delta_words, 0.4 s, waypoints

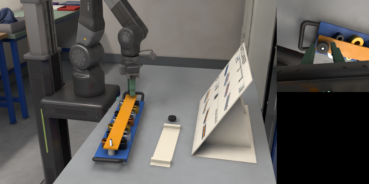R -35 510 1236, 0 100 0, 21 0 -98, 38. Base. Camera 584, -1 38 92, 100 1 0

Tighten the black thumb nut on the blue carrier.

R right 1 up 1 ccw 51
